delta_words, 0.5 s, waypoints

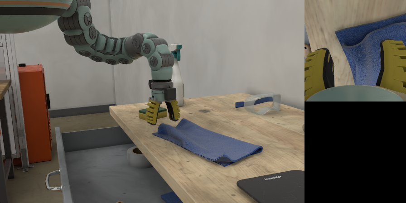R 25 280 1038, 0 100 -1, 86 1 50, 59. Camera 1233, -1 21 98, 100 3 0

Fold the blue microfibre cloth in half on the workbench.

R right 3 down 18 near 6 tipaway 0 close 40
